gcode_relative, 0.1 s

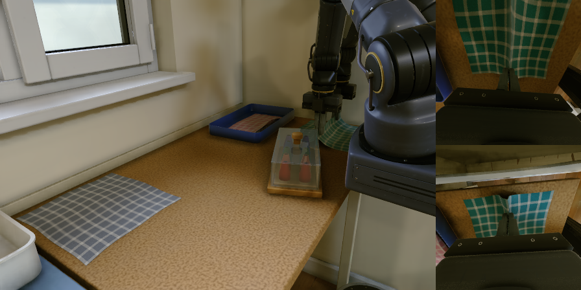R 387 -313 42, 0 0 -100, -99 -13 0, 2. L 360 -129 44, 0 0 -100, -99 -14 0, 2. Base. Camera -67 794 397, 64 -67 -37, -73 -68 -4

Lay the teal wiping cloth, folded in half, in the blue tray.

T1 G91 G1 X0.4 Y-0.4 Z13.8 A0.0 B0.0 C0.0 S2.3
T2 G91 G1 X-0.2 Y0.6 Z13.5 A0.0 B0.0 C0.0 S0.0
